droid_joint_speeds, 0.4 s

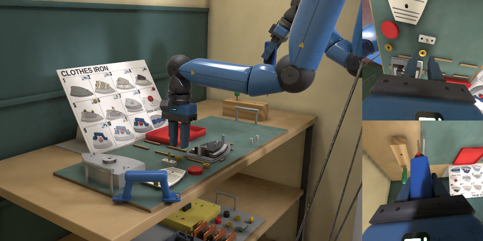R joints 17 -1 135 14 -106 -20, 463 -280 289, 50 8 -86, -17 99 0, 46. L joints 8 8 87 0 -95 -98, 485 272 68, 0 0 -100, 100 0 0, 29. Torso joints 769. Base. Camera -165 1154 427, 57 -78 -26, -81 -59 1

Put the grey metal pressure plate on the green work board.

[0.00, 0.00, 0.00, 0.00, 0.00, 0.00, 0.62, -0.32, -0.15, 0.28, 0.01, -0.14, 0.34, 0.23, 0.000, 0.000, 0.000, 0.000]
